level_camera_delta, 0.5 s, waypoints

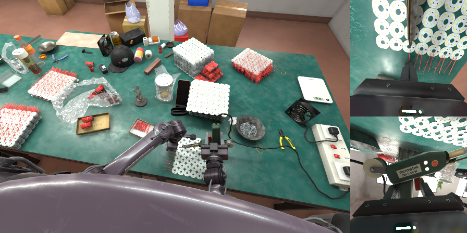R 185 681 319, 17 23 96, -96 27 11, 54. L -25 799 312, -16 99 3, -13 1 -99, 0. Base. Head 12 58. Camera 1567, 0 85 53, 100 0 0

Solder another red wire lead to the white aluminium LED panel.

R500499500500500500491 L496495501500500500499 B500500500 E500500
